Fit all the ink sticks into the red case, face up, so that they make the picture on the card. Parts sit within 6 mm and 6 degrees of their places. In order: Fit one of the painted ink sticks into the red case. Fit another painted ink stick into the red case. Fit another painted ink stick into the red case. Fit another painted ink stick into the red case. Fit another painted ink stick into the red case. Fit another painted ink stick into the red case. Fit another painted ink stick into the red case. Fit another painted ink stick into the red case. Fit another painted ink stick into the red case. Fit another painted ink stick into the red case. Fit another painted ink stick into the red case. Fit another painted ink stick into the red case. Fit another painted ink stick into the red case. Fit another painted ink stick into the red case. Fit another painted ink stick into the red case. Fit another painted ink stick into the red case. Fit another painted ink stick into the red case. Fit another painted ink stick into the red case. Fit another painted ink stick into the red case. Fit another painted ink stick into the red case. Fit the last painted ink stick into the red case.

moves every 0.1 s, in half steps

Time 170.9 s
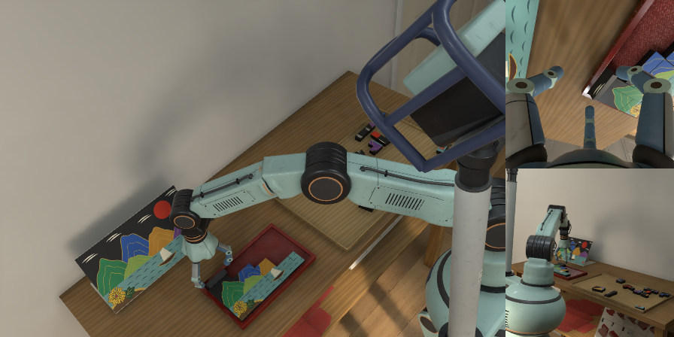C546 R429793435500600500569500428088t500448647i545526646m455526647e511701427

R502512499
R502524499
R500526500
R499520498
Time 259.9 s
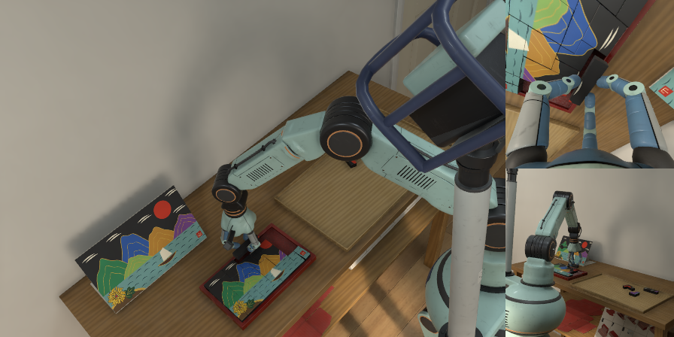C546 R454793452500600500429500571027t500476646i518510646m483510646e523680438

hold
hold
hold
R502504499502502503500
R503508498503502505500
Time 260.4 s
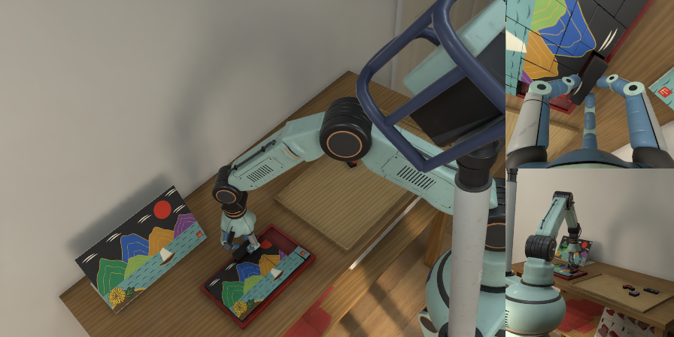C546 R454794452499600501430499571027t500476646i518510646m483510646e523680437

R503510498503502505500
R502510499
R499508496
R498504494
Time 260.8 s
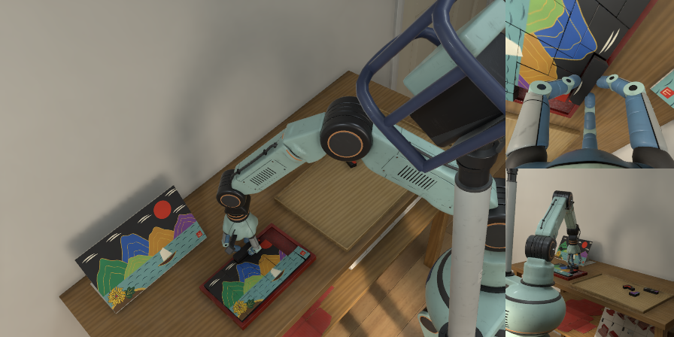C546 R454796452497600502431496572027t500476646i518510646m483510646e523680437

hold
R498500497
hold
R499500498
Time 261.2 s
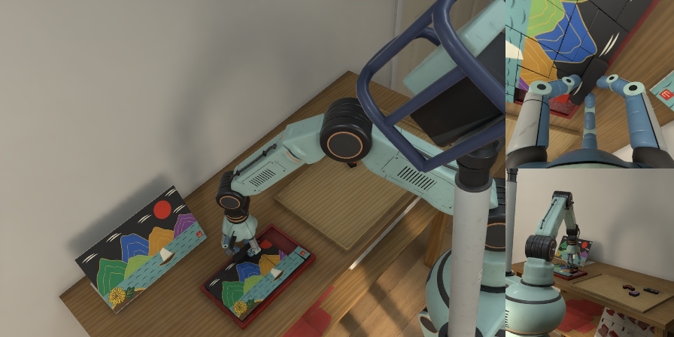C546 R454796451497600502431496572027t500476646i517510646m483510646e523680437

hold
hold
R499500498
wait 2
Rt500502500i500499500m500499500
Rt500499500i501500500m501500500
Rt500498500i502501500m498501500
Rt500495500i504502500m496502500
Rt500493500i508504501m491505500
